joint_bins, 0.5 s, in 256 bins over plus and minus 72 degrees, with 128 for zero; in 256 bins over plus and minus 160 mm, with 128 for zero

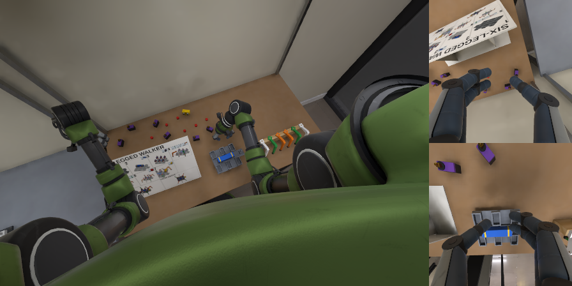R joints 6 -2 94 40 -100 82, 441 -186 143, 0 0 -100, 12 -99 0, 31, tips 0 -25 146, 12 23 146, -12 23 146. L joints 12 10 112 -30 -97 -135, 512 360 325, -2 -4 -100, 40 92 -5, 31, tips 0 25 146, 12 -24 147, -12 -24 147. Torso joints 845. Base. Camera 88 -19 1006, 36 -12 -93, -32 -95 0

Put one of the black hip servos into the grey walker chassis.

128 127 129 128 128 128 63 128 128 128 128 128 128 128 128 128 128 127 129 128 128 128 63 128 128 128 128 128 128 128 128 128 128 207 61 134
